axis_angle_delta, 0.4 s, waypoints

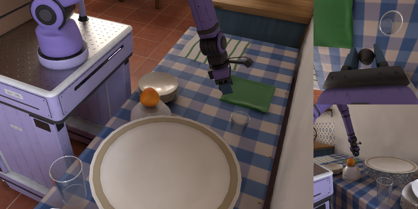R 853 88 134, 38 10 -92, 25 -97 0, 41. Camera 999 -835 821, -33 68 -65, 90 43 0

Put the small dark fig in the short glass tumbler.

position: 6.4 -4.7 0.3; rotation: 0.05 -0.16 -0.99 5.3; gripper: 3.8
